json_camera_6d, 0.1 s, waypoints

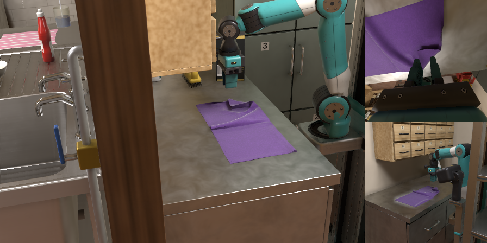R 159 -131 1543, 5 89 45, -20 -44 88, 20. Camera 690, -5 -89 -46
{"arm": {"position": [0.159, -0.131, 1.543], "rotation": [-0.979, 0.136, -0.155, -0.199, -0.436, 0.878], "gripper": 0.020}}

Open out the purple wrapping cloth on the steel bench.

{"arm": {"position": [0.162, -0.120, 1.543], "rotation": [-0.998, 0.060, -0.002, -0.029, -0.453, 0.891], "gripper": 0.023}}
